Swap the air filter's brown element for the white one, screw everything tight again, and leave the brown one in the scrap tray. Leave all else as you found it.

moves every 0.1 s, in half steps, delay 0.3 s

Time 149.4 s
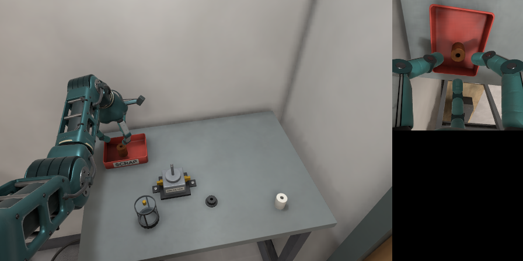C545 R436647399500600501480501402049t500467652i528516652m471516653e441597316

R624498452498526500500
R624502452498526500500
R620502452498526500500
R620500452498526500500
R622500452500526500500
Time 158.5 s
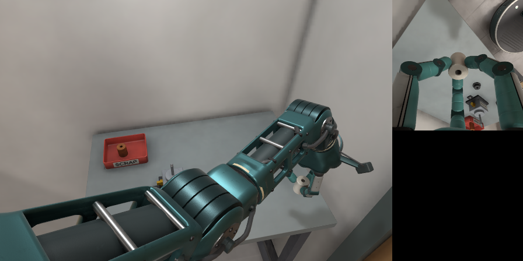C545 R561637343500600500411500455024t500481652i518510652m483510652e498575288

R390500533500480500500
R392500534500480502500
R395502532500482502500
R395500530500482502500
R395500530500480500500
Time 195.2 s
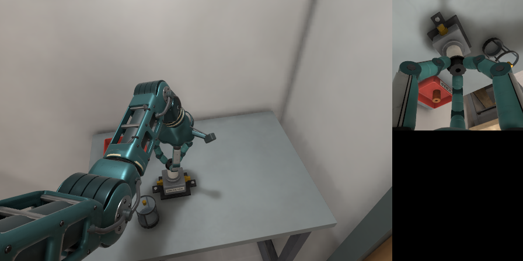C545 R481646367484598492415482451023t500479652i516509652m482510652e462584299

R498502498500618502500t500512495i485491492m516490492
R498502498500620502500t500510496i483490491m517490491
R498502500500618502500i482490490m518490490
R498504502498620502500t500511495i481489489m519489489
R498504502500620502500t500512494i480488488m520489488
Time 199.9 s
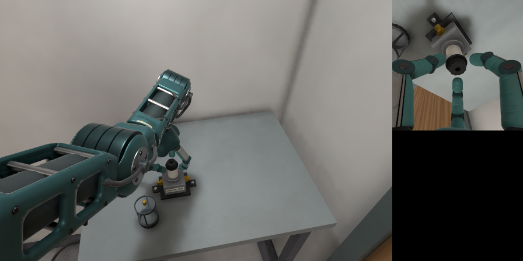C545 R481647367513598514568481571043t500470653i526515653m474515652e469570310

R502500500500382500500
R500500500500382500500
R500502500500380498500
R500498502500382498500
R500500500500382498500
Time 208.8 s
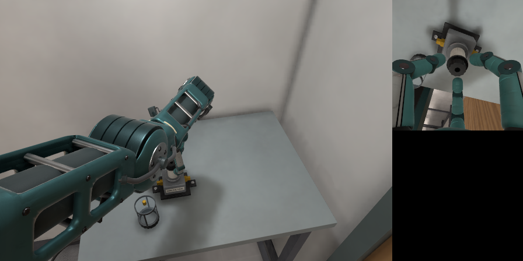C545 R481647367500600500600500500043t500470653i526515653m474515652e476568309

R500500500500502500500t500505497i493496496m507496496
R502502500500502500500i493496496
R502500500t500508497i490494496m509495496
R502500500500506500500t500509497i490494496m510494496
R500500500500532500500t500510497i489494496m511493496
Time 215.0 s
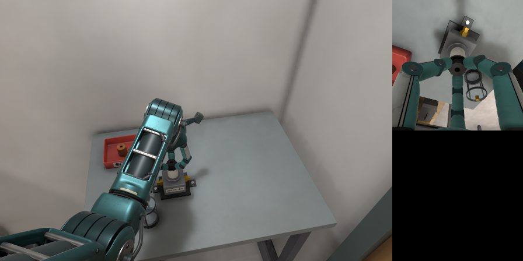C545 R481647367499600500502500400021t500481652i516509652m483510652e463593286

Rt500517491i475486484m524486485
Rt500518490i474485483m525486484
Rt500514493i479488488m520489489
Rt500505498i493496497m507496497
Rt500499500i501500500m499500500
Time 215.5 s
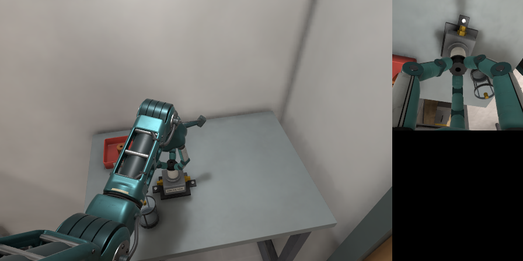C545 R481647367500600500490500401021t500482652i517510653m483510652e462593286

Rt500499500i501501500m499501500
R502502498500500500500t500498500i502501500m498501500
R500502498500498500500t500498500i502501500m498501500
Rt500494500i505503500m495503500
Rt500487500i509505500m489506500
R500494500500498500500t500483500i513507500m486508500
R499470496t500483500i515509500m485509500
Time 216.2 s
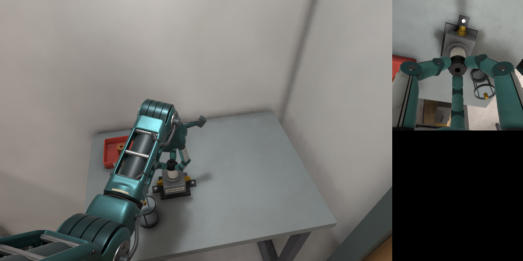C545 R481647367500600500490500401027t500479652i519511653m481511653e462593285

R492444487500496500500t500487500i513507500m488507500
R470452455500484500500
R450474423500468500500
R439492401500458500500
R439500401498456502500
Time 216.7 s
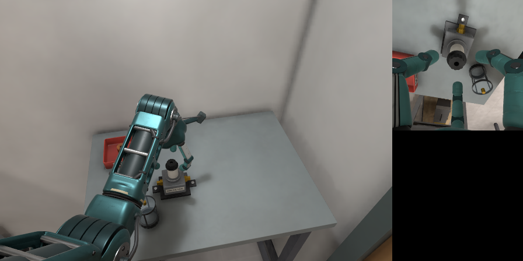C545 R480640365500600500492500400070t500456652i537521653m462522653e461595282

R450520423498464502500
R467536449498474502500
R483532474498486500500
hold
hold
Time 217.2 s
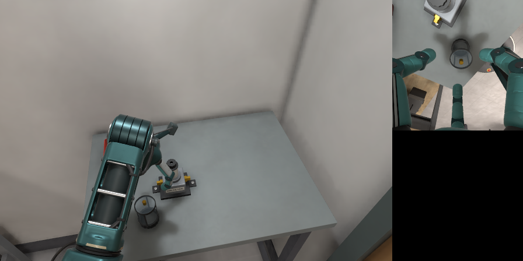C545 R466640343500600501525501403074t500454652i539523653m460523653e456603264

hold
R498528498
R499556496
R499572496
R500572498
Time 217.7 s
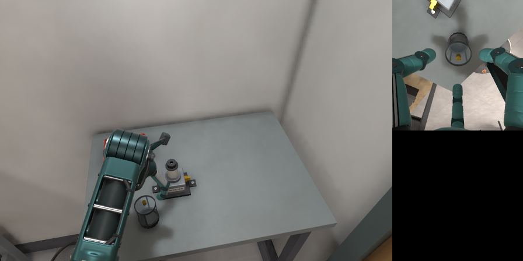C545 R464643341500600500529500404074t500454652i539523653m460523653e456604262

R500572500
R500564500
R500538500
hold
R500500500
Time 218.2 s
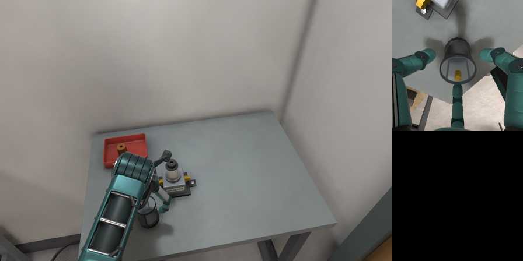C545 R464662340500600499529499404075t500454652i539523653m460523653e455604260

hold
Rt500503500i497498500m503499500
R500500500500498500500t500508500i493496500m507496500
Rt500512500i489494500m511494500
Rt500512500i489494500m511494500
R498500500500498502500t500502500i498499500m502499500
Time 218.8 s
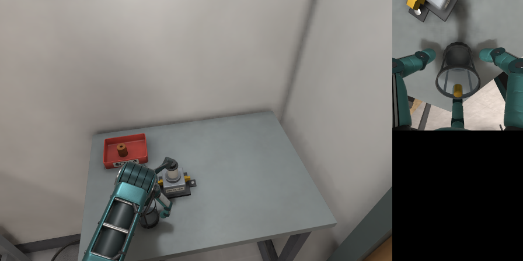C545 R464665340500600500529500404074t500455652i539522653m461523653e455604259

Rt500509497i488493496m512493496
R500500500500498500500t500522491i472484486m527484486
Rt500533483i460477473m540477474
R500492500t500534483i459476472m540477473
R500462500t500533484i460477473
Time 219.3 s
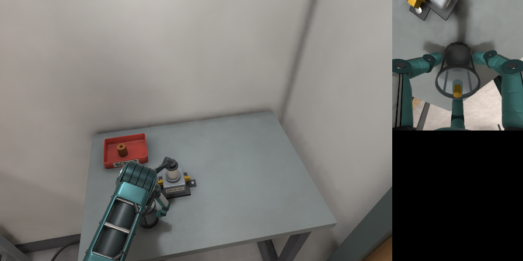C545 R464665340499600500531500405050t500467652i529517652m471517652e455604259

R500430500m539478475
R500402500
R500388502
R507384511500490500500
R515394524498474500500
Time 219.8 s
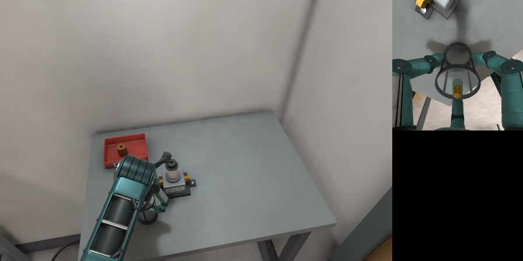C545 R464655340499600500531500405047t500468651i528516652m472516651e455604260

R531424551498440500500
R546456575498410500500
R553482584498400500500
R550494579500404502500
R543504568500416502500
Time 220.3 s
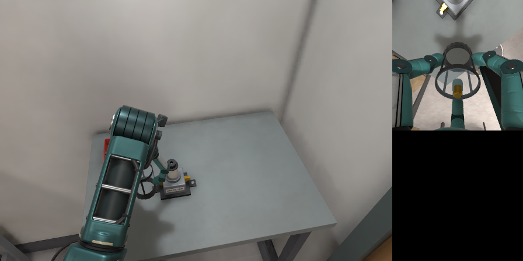C545 R468631347500600500557500418047t500468651i528516652m473516651e463597278

R535516555502430500500
R523522539502448500500
R511516520500472500500
hold
hold
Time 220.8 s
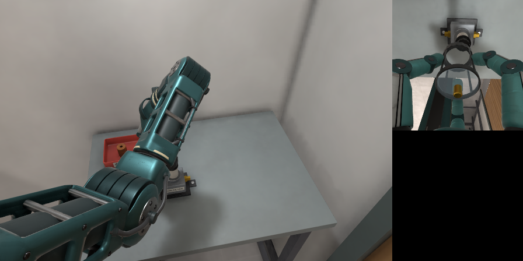C545 R479631364500600499597500474047t500468651i528516652m473516651e473581299

hold
hold
R498526502
R499554504
R500570502
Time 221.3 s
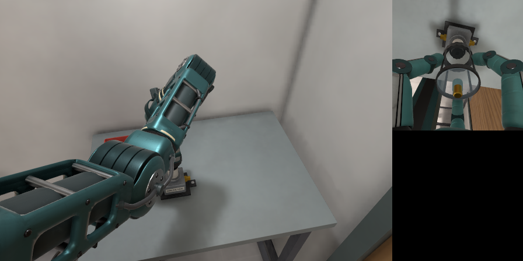C545 R481633367500600499599500487047t500468651i528516652m473516651e475575303

R500570502
R500556500
R500538500
R500518500i460476473
R500506500502500500500
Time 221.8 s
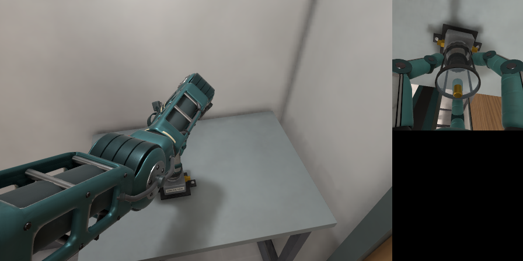C545 R480648367500600499599500486047t500468651i528516652m473516651e476571307

hold
Ri460476473
Ri460476473
R499502504i460476473
R499504504i460476473
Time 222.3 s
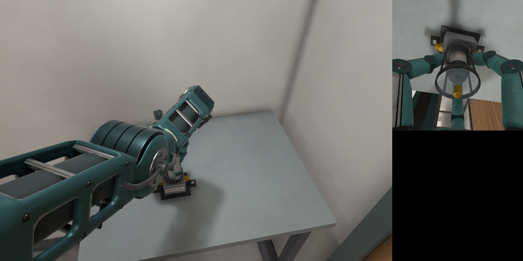C545 R481651367500600499599500486047t500468651i528516652m473516651e476570308

R499506504500502500500i461476473
R499506504500506500500i461475473
R501506504500526500500i461475473
R501506504500548500500i461475473
R501504504500560500500i461476473
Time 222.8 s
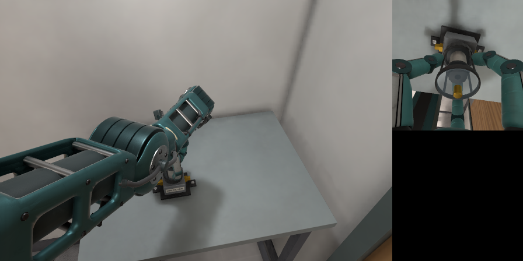C545 R481651367500600500599500486047t500468651i528516652m473516651e476569308

R502506502500572498500i461475473
R502506502500590498500i461475473
R504506503500602500500i461475473
R504506501500608500500i461475473
R504506501500608500500i461475473
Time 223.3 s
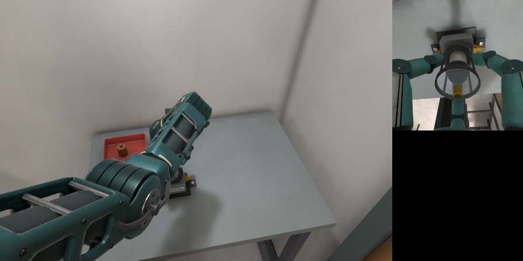C545 R481651367500600499581500441047t500468651i528516652m473516651e471585295

R502506500500608500500i461475473
R502502500500586500500i461475473
R502494500500546498500i461475473
R502492500i461475473
Ri461475473
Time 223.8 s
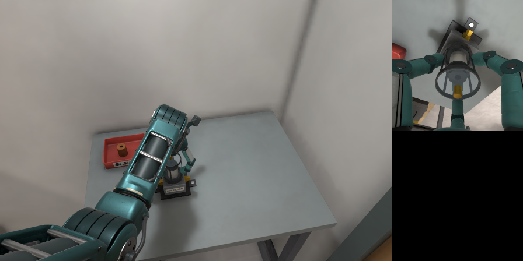C545 R481651367499600500509500400047t500468651i528516652m473516651e464592286

R504490501502500500500i461475473
Ri461475473
R504492501i461475473
Rt500517494i478486490m522488491
R504492501500500500500t500499500i499500500m501500500
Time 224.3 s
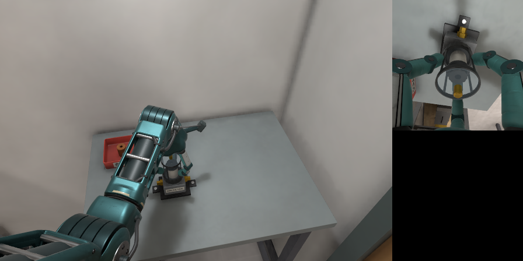C545 R481651367499600500489500401047t500468651i528516652m473516651e462594285

Ri501500500m499500500
R504494501500498500500t500499500i501500500m499500500
R502494500t500499500i501501500m500500499
Rt500498500i502501500m499500500
R500496500496474499500t500495500i504502500m497502499
R500492500490432499500i504502500m496502500
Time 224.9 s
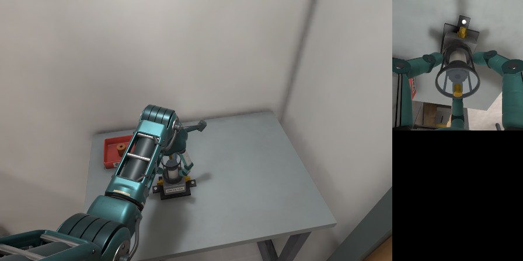C545 R481651367499600500490500400053t500466652i530517652m469518653e463593286

R500486502486398498500
R498484502484384496500t500498500
R496484501487382492500
R496484501489380488500t500499501
R496488499491380489500
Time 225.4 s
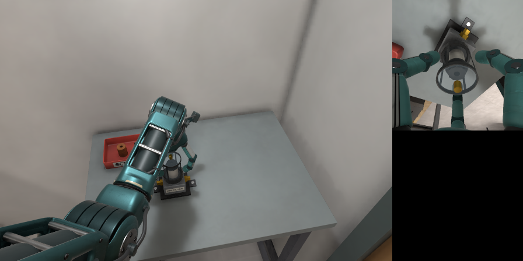C545 R481648367503600493541492409062t500461652i534520652m465520652e467587293

R496492497495382493500
R498496498498382498500
R500498498500380500500
R502500498500382500500
R500500498498382500500
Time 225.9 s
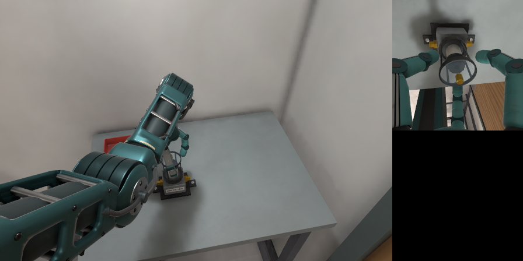C545 R481646367518598496596482481064t500459653i534520652m465520652e469578303

R500500498498382500500
R498498498500380500500
R500500498500380500500
R500500500498382500500
R502498502498382500500
